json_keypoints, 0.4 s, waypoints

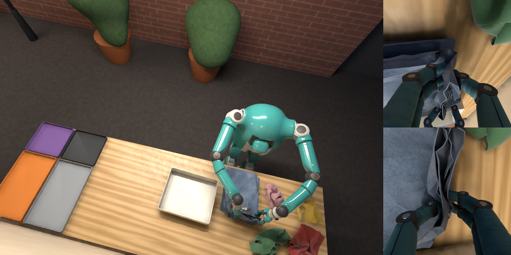R 625 -67 910, 20 26 -94, 98 1 21, 1, tips 0 -12 145, 12 6 146, -12 6 147. L 623 68 909, 19 -38 -91, 98 0 21, 0, tips 0 11 145, 12 -7 147, -12 -6 147. Base. Camera 894 -421 2483, -48 -7 -87, -23 97 5
{"right": {"points": [600.9, -98.0, 1023.4, 614.9, -66.9, 907.9, 635.8, -66.7, 912.5], "thumb": [0.0, -12.2, 145.3], "index": [11.5, 6.3, 146.2], "middle": [-11.5, 6.5, 146.5]}, "left": {"points": [599.5, 113.2, 1017.9, 632.7, 68.0, 911.3, 612.9, 68.0, 907.1], "thumb": [0.0, 11.1, 145.1], "index": [11.5, -6.9, 147.4], "middle": [-11.5, -5.5, 147.3]}, "base": [0.0, 0.0, 0.000]}

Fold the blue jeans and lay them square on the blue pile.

{"right": {"points": [600.9, -97.9, 1023.4, 596.6, -66.9, 904.0, 653.7, -66.3, 916.3], "thumb": [0.0, -27.4, 145.4], "index": [11.5, 26.5, 146.1], "middle": [-11.5, 27.8, 146.2]}, "left": {"points": [599.6, 113.3, 1018.0, 651.2, 68.2, 915.3, 594.4, 68.1, 903.2], "thumb": [0.0, 27.1, 145.4], "index": [11.5, -26.3, 146.5], "middle": [-11.5, -27.1, 146.2]}}
